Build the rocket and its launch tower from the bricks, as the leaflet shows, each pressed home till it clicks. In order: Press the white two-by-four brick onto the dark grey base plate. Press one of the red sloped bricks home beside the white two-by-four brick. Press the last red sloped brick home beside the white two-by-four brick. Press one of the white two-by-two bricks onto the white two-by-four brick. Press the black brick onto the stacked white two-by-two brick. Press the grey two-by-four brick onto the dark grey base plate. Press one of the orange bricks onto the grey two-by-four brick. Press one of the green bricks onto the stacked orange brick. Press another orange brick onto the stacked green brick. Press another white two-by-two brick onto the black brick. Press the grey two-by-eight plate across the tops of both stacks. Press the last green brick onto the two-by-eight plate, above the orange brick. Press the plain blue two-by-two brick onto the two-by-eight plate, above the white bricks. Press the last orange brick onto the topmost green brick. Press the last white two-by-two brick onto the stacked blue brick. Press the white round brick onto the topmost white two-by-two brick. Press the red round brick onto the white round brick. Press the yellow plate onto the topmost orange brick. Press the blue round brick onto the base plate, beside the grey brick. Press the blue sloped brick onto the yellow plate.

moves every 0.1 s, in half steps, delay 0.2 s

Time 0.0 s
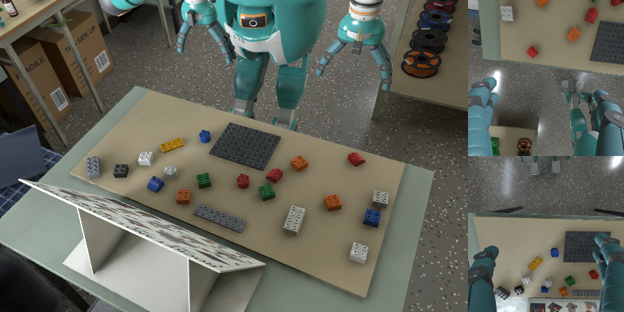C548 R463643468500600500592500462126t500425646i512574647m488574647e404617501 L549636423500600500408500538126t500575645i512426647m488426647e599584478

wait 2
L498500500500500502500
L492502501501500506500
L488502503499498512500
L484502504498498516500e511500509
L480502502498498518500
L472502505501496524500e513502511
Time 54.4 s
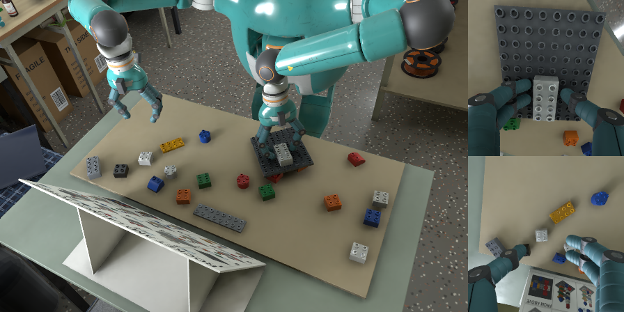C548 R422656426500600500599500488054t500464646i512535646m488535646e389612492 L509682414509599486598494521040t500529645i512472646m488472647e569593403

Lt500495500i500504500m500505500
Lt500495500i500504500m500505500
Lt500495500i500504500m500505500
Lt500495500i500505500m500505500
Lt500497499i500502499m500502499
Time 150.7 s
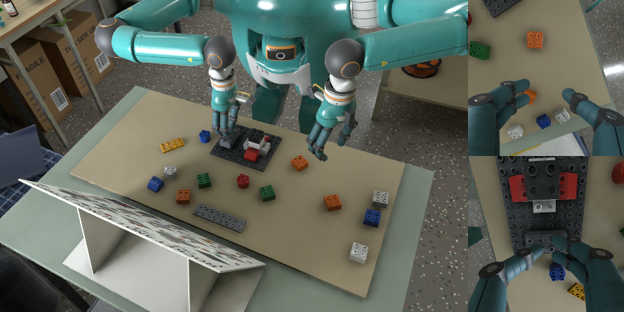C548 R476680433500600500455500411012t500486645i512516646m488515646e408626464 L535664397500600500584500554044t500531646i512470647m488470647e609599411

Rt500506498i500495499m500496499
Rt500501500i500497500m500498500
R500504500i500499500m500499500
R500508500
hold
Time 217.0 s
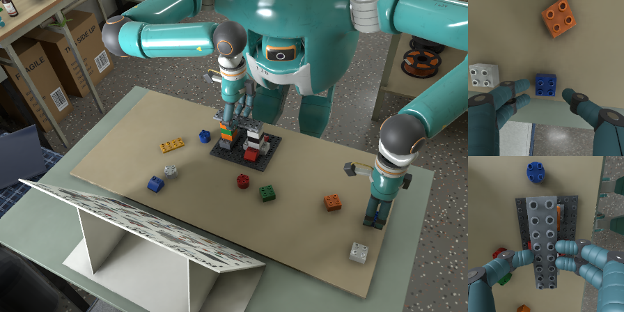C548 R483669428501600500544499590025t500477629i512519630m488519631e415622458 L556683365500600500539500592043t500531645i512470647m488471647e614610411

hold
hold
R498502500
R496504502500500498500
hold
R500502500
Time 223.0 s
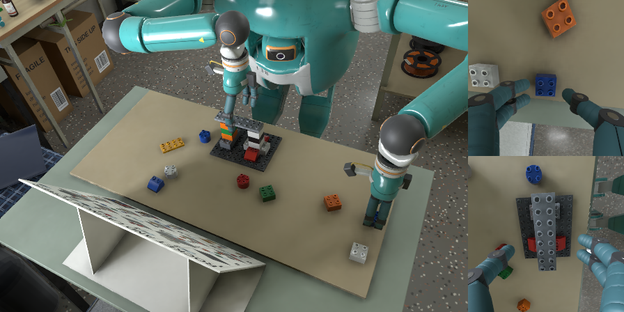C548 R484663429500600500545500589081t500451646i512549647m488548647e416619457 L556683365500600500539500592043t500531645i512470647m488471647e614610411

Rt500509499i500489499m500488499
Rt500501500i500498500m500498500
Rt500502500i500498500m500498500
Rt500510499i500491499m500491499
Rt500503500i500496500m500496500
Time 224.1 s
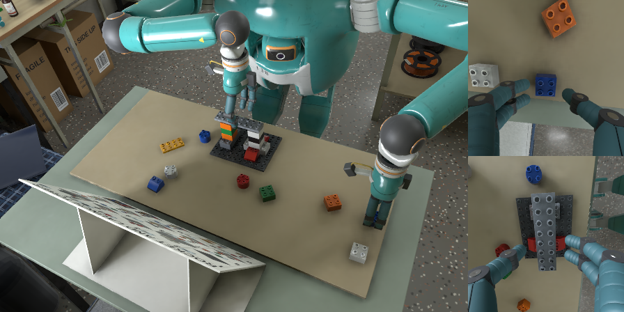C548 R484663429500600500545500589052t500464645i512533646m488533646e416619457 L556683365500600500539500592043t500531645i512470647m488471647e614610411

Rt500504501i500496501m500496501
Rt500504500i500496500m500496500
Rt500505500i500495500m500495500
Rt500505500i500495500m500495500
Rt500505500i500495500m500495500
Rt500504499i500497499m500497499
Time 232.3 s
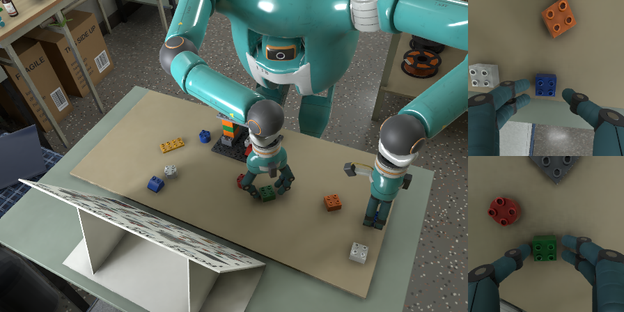C548 R498688386500600500596500527042t500470646i512529647m488529647e450630444 L556683365500600500539500592043t500531645i512470647m488471647e613609411

Rt500505500i500496500m500496500
Rt500513500i500488500m500488500
Ri500488500m500488500
Rt500503499i500498499m500498499
Rt500505497i500496498m500497498
Rt500510495i500494497m500494497
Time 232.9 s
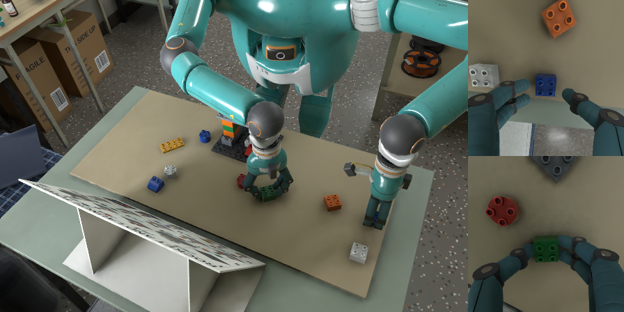C548 R498689386500600500596500526028t500478647i512522647m488522647e451630444 L556683365500600500539500592043t500531645i512470647m488471647e613609411

Rt500511496i500492498m500492498
Ri500492498m500492498
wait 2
R500498500
R500494500
R500490500
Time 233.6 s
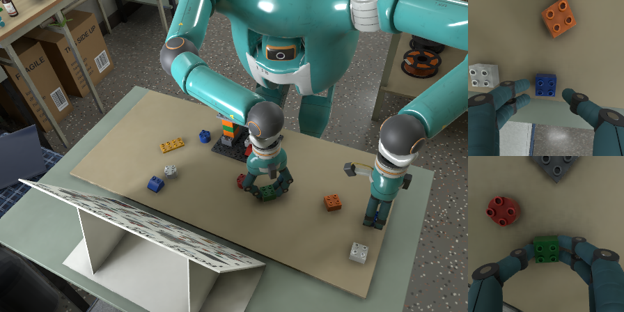C548 R498689386500600500596500526027t500478645i512522646m488522646e451630444 L556683365500600500539500592043t500531645i512470647m488471647e613609411

R500486500
R500482500
R500482500
R500490500
hold
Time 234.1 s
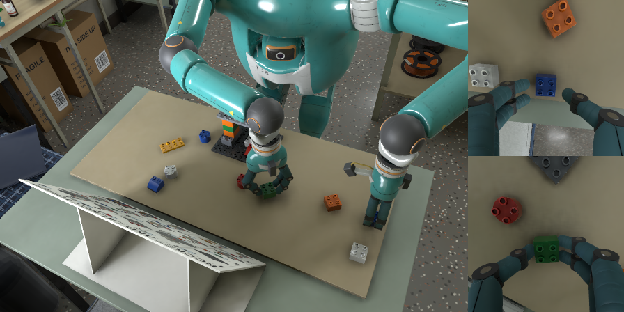C548 R498686386500600500596500526027t500478645i512522646m488522646e450628444 L556683365500600500539500592043t500531645i512470647m488471647e613609411

R500500500
hold
R500498502
R499488504
R497476506500498500500
R492464515500490500500
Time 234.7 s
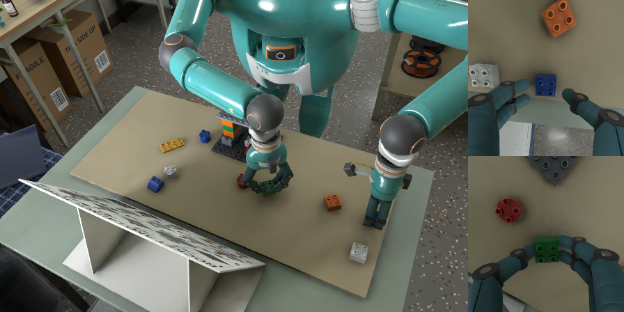C548 R498684386500600500596500526027t500478645i512522646m488522646e450628444 L556683365500600500539500592043t500531645i512470647m488471647e613609411

R487458526502480500500e468474506
R484460534502474500500
R481466543502472500500
R478470547502472500500
R476472547502474500500
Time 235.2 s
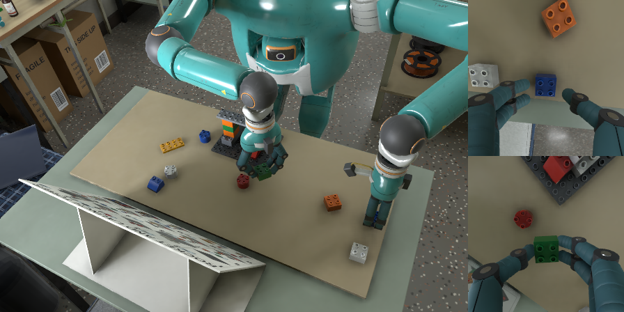C548 R495674393500600500591500541027t500478645i512522646m488522646e444623445 L556683365500600500539500592043t500531645i512470647m488471647e614610411

R476472547502474500500
R480472547502472500500
R480472549502472500500
R478472549502474500500
R476478551502474500500e459488523
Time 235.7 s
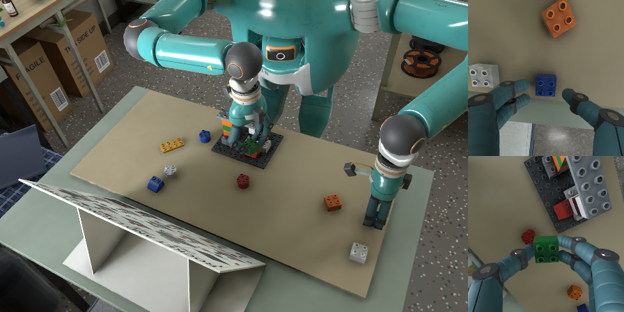C548 R489666406500600501577500564027t500478645i512522646m488522646e431620449 L556683365500600500539500592043t500531645i512470647m488471647e614610411

R476488553502472500500
R479496555502472500500
R479500555502474500500
R479500555502476500500e463492527
R479500555502478500500e465474528
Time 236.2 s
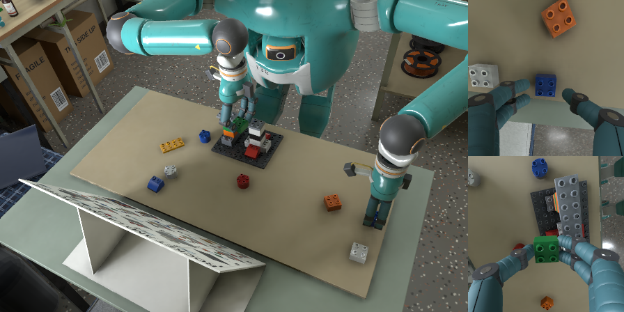C548 R483662421500600501558499581027t500478645i512522646m488522646e420618455 L556683365500600500539500592043t500531645i512470647m488471647e613609411

R480500551
R483504544502496500500
R488508532
R490514519
R495510507
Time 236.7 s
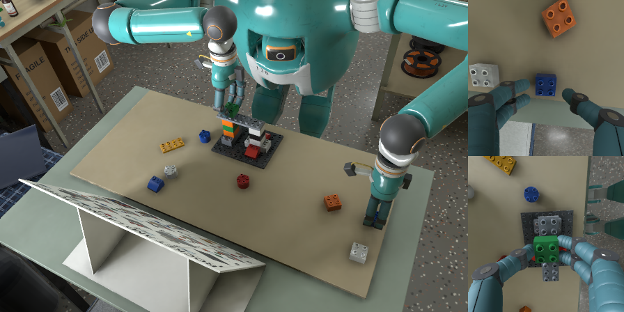C548 R477663435500600502547498588027t500478645i512522646m488522646e410615463 L556683365500600500539500592043t500531645i512470647m488471647e614610411

R498504500
hold
hold
R500502500500502500500
R502504498500504500500
R502504498
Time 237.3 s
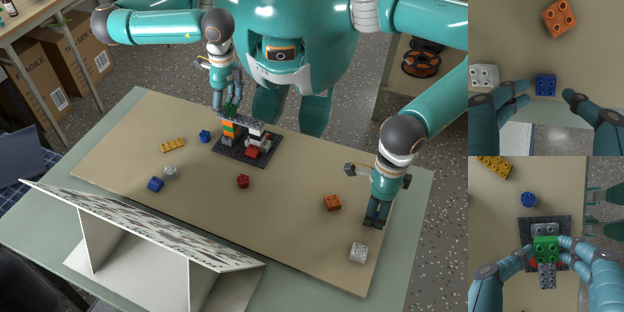C548 R476664436500600502547498588027t500478645i512522646m488522646e408616464 L556683365500600500539500592043t500531645i512470647m488471647e614610411

R502504500
R500504500
R500504500498500500500
Ri500491497m500491497
hold
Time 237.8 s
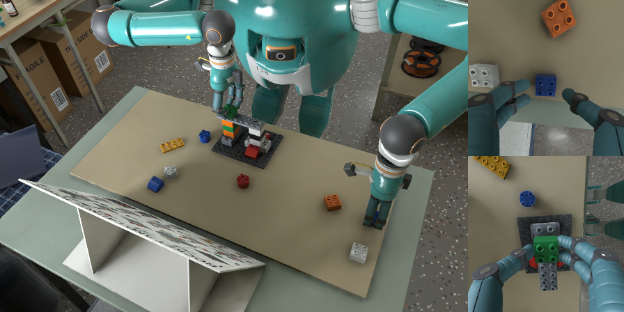C548 R477666436500600502549498587027t500478645i512522646m488522646e409617464 L556683365500600500539500592043t500531645i512470647m488471647e614610411

hold
R500504498t500512496i500490497m500490497
R500510498i500489497
R500514500m500489497
R500514500t500512496
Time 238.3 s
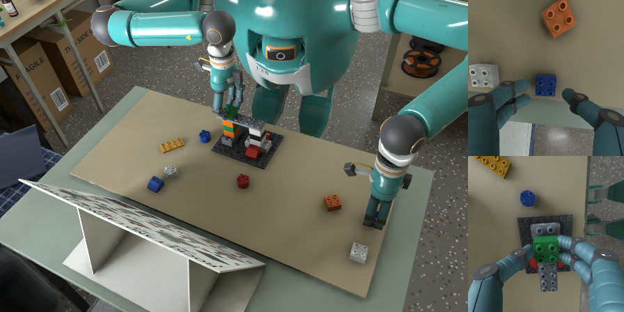C548 R477666436500600502549499587027t500478645i512522646m488522646e409617464 L556683365500600500539500592043t500531645i512470647m488471647e614610411

R500512500
R500510500
R500512500
R500514500
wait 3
R500514500
hold
hold
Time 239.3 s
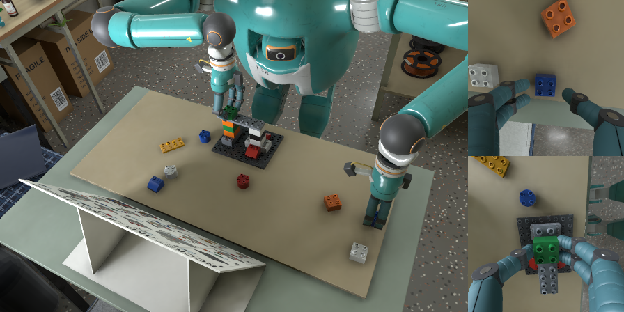C548 R477667436500600501549499587026t500478645i512522646m488522646e408618464 L556683365500600500539500592043t500531645i512470647m488471647e613610411

R500508500t500509498i500492498m500492498
R500504500t500503499i500497499m500497499
R500502500t500499500i500501500m500501500
R500502500t500498500i500502500m500502500
R500496500t500497500i500503500m500503500
R498488500t500496500i500504500m500504500
R498478498t500495500i500504500m500504500
R500474498i500504500
R500472500t500497500
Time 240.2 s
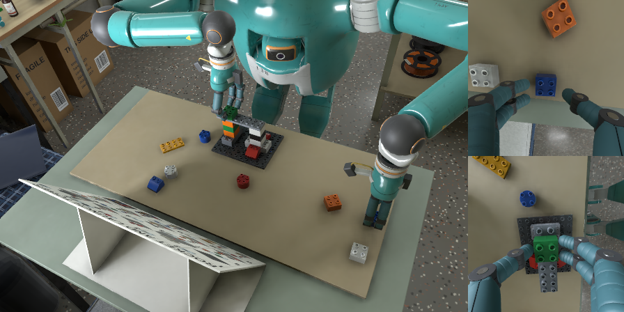C548 R476665436500600502549499587035t500474645i512526646m488526646e408617464 L556683365500600500539500592043t500531645i512470647m488471647e614610411

R500474500m500501500
R500484500
hold
hold
hold
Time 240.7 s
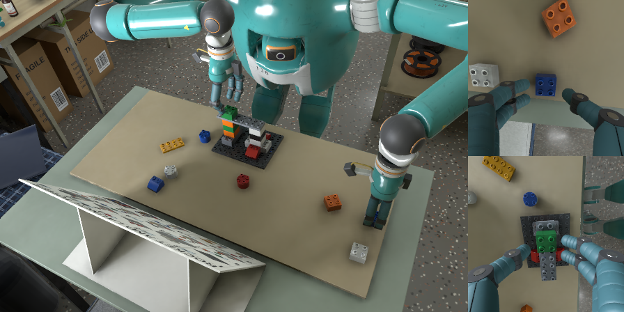C548 R476659436500600502549499587041t500470645i512529646m488528646e409614464 L556683365500600500539500592043t500531645i512470647m488471647e614610411

R486498488
R471498475
R457502465500498500500
R446506458500494500500t500499500m500501500
R442512457500484500500
R441518459500474500500i500501500e482508518
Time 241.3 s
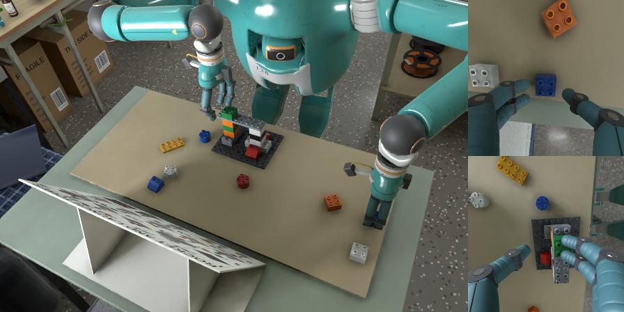C548 R471659431500600502548499588042t500470645i512529646m488528646e407615466 L556683365500600500539500592043t500531645i512470647m488471647e614610411

R441526461498470500500
R443532461498468500500
R445540460498468500500
R449540460498468500500
R451540460498468500500
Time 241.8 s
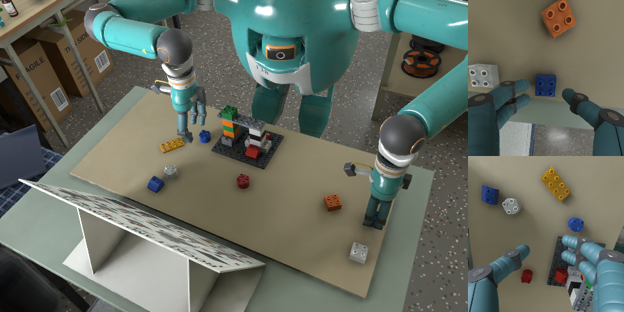C548 R453666418500600502524498597043t500469645i512530646m488529646e402619470 L556683365500600500539500592043t500531645i512470647m488471647e613609411

R451538462498470500500
R456540467498474500500
R465540474498480500500
R476536483498490500500
R485530490
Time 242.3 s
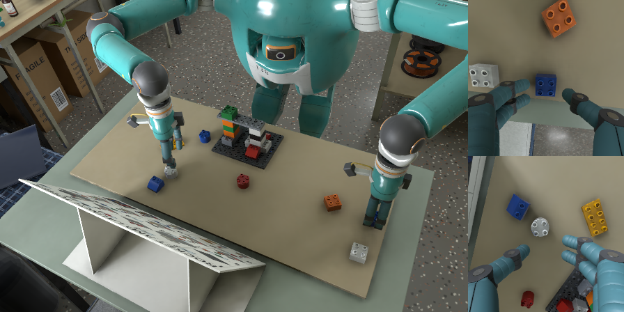C548 R441676409500600501499499600043t500469645i512530646m488529646e401625471 L556683365500600500539500592043t500531645i512470647m488471647e613609411

R491518495
R498506500500500500500
hold
hold
R500500500 L500504500
L498508500t500499500i500501500m500501500
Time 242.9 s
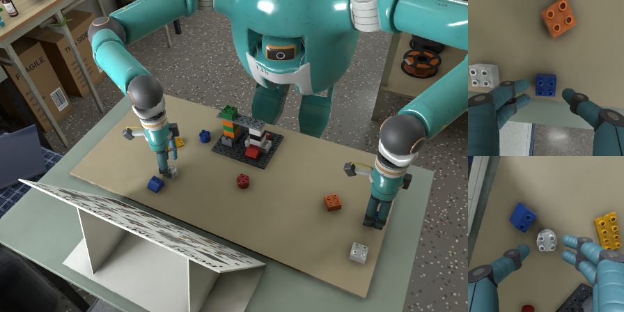C548 R437683406500600500494500600043t500469645i512530646m488529646e401628472 L556683365500600500539500592043t500531645i512470647m488471647e613609411

L498512500
L500516498
L500518498500498500500t500496499i500503499m500503499
L500518500t500499500i500501500m500501500
L500514500
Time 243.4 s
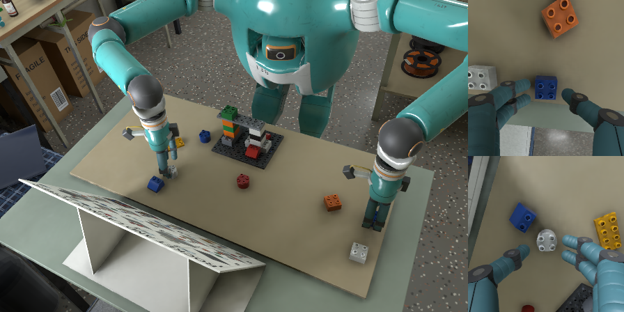C548 R437683406500600500494500600043t500469645i512530646m488529646e401628472 L556686365500600500539500592042t500530645i512471647m488471647e613610411

L500508500
Lm500499500
hold
Lt500496500i500504500m500504500
Lt500488500i500512500m500512500
Li500512500
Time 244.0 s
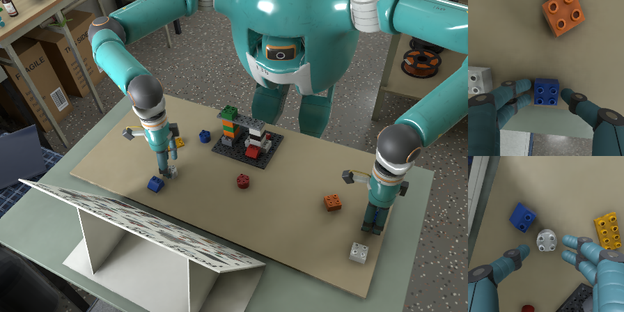C548 R437683406500600500494500600043t500469645i512530646m488529646e401628472 L556689365500600500538500593040t500529645i512472647m488472646e613611410

Lt500498500i500502500m500502500
L500502500t500495497i500503498m500503498
Lt500491496i500506497m500506497
Lt500490496i500507497m500507497
Lt500489497i500508498m500508498
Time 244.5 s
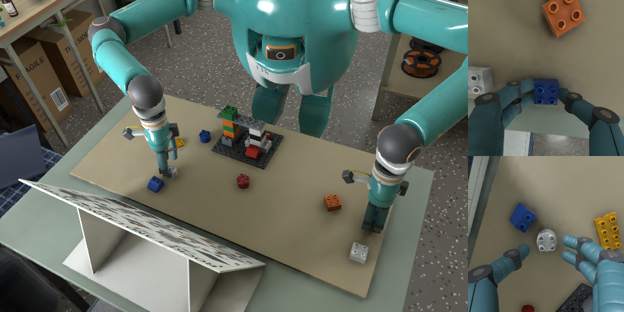C548 R437683406500600500494500600043t500469645i512530646m488529646e401628472 L556689365500600500538500593029t500523646i512478647m488477647e613611410

Li500508498
Lt500490497
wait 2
L500496500
L500494500
L500490500
L500486500
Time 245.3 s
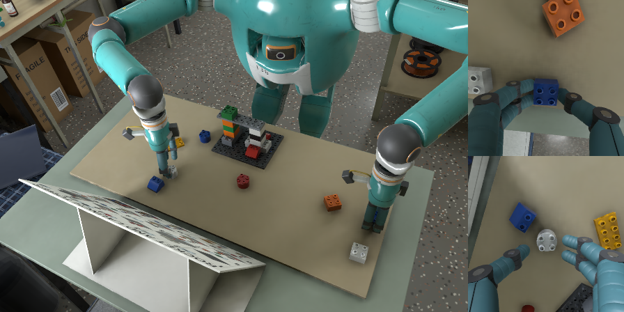C548 R437683406500600500494500600043t500469645i512530646m488529646e401628472 L556688365500600500538500593027t500522645i512478646m488478646e613611410

L500482500
L500482500
L500488500
hold
hold
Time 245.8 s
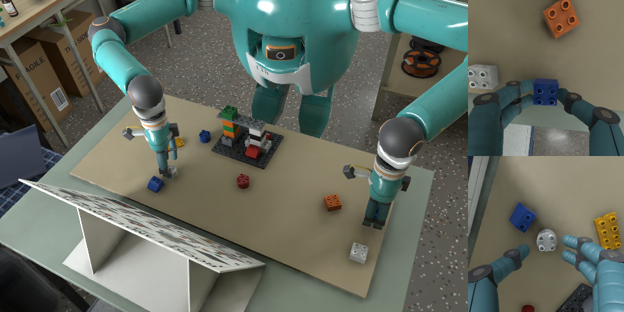C548 R437683406500600500494500600043t500469645i512530646m488529646e401628472 L556684365500600500538500593027t500522645i512478646m488478646e613610411

hold
L497488506
L492476513e500486504
L481470523
L470470532500502500500
L460474537
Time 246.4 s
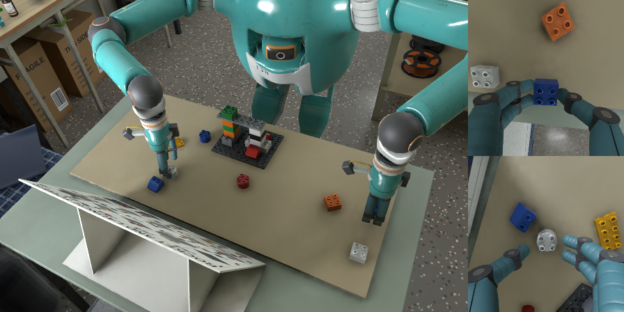C548 R437683406500600500494500600043t500469645i512530646m488529646e401628472 L555681366500600500538500593027t500522645i512478646m488478646e613609411

L455480542500504500500
L455486544
L455486544500502500500
L455484544502502500500e477486491
L455482544502502500500
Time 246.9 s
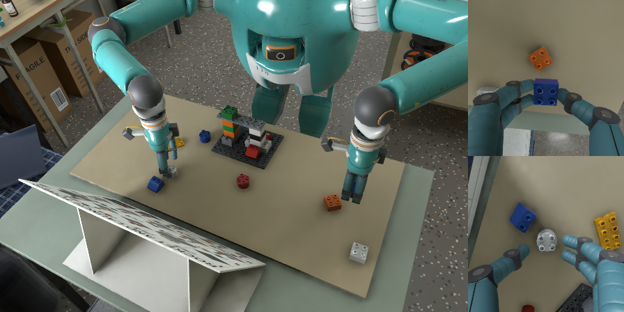C548 R437683406500600500494500600043t500469645i512530646m488529646e401628472 L544675377500600500540500592027t500522645i512478646m488478646e611606410

L453482544500504500500
L453484546
L453484546502502502500
L455484544502502502500
L455482544500504500500
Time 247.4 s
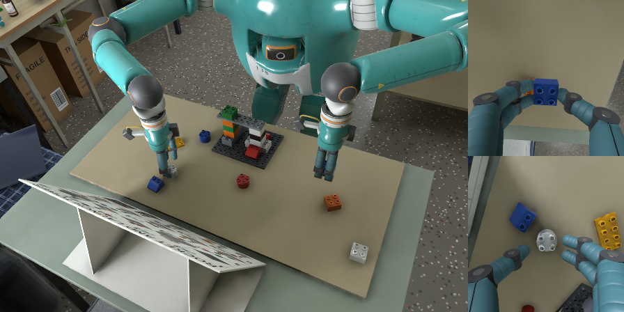C548 R437683406500600500494500600043t500469645i512530646m488529646e401628472 L532670389500600500542500591027t500522645i512478646m488478646e604603407

L455482546500504500500e463484491
L456484548
L455484544500502502500
L455486542
L453486542502504500500
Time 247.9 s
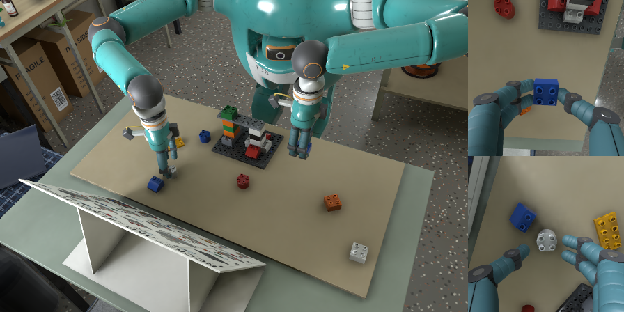C548 R437683406500600500494500600043t500469645i512530646m488529646e401628472 L519666402500600500545500590027t500522645i512478646m488478646e594600404

L453490546502504500500e449484494
L454492548
L452496548500502502500
L452500548
L455500544
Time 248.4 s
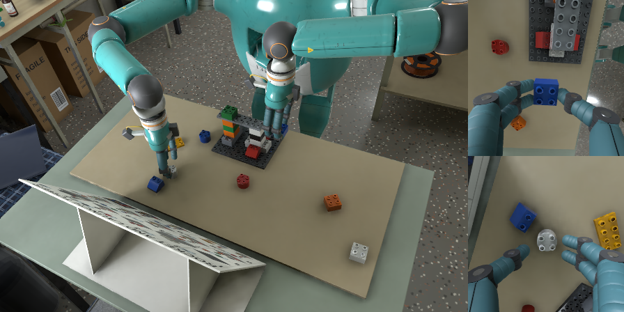C548 R437682406500600500494500600043t500469645i512530646m488529646e401628472 L506662414499600501547500588027t500522645i512478646m488478646e580597402

L462502537500500500500
L473506528
L484510516
L491508507
hold
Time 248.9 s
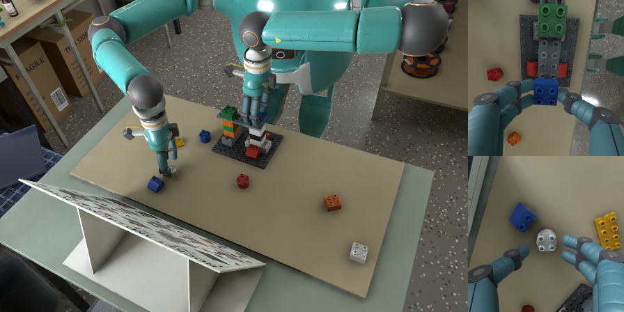C548 R437683406500600500494500600043t500469645i512530646m488529646e401628472 L495663425499600501547500588027t500522645i512478646m488478646e567596402

hold
hold
L502504498498500500500
L504506498
L504506500
L502504500
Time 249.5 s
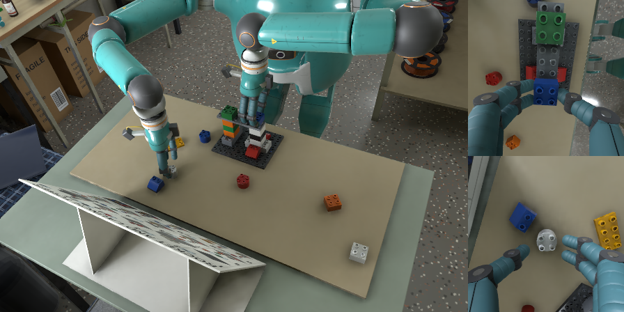C548 R437683406500600500494500600043t500469645i512530646m488529646e401628472 L494664426499600500548500588027t500522645i512478646m488478646e565597402

L500504500
L500504500
L500504500
hold
hold
L500500500500502500500
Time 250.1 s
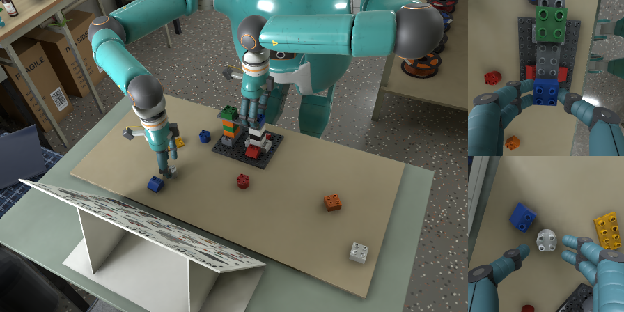C548 R437683406500600500494500600043t500469645i512530646m488529646e401628472 L495665426499600500547501588027t500522645i512478646m488478646e566597402

L498500502
hold
L500502500
hold
L500502500
hold
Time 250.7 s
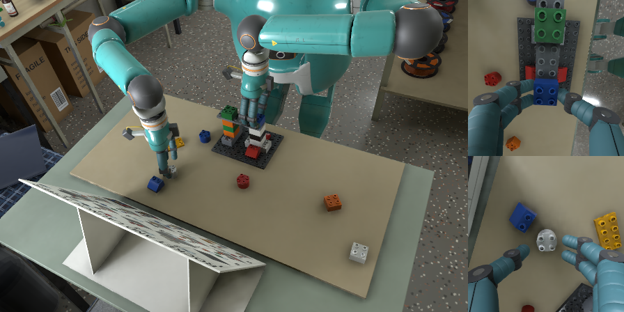C548 R437683406500600500494500600043t500469645i512530646m488529646e401628472 L494666426499600500548501588027t500522645i512478646m488478646e565597402

hold
L500504500t500488496i500510497m500510497
L500508500t500487496i500511497m500511497
L500512500
L500512500
L500512500
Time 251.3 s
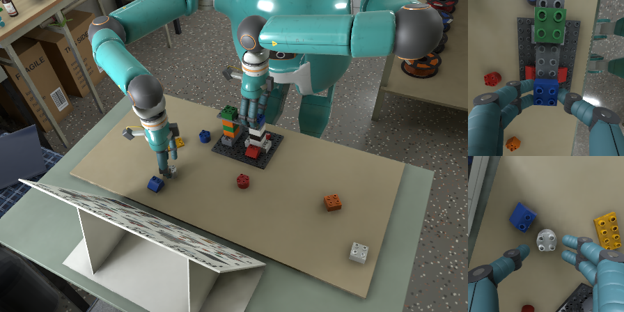C548 R437683406500600500494500600043t500469645i512530646m488529646e401628472 L494666426499600500548501588026t500522645i512478646m488478646e565598402

L500514500
hold
L502510500
L500512500
L500514500
hold
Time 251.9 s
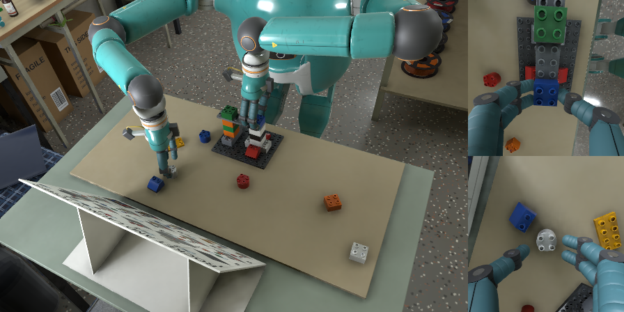C548 R437683407500600500494500600043t500469645i512530646m488529646e401628472 L494667426498600499548501588026t500522645i512478646m488478646e565598402

L502514500
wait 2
L500508500t500493498i500505499m500505499
L500504500t500499500i500501500m500501500
L500504500t500502500i500499500m500499500
L500502500t500503500i500497500m500497500
L500496500t500503500i500496500m500496500
L500490500t500505500i500494500m500495500
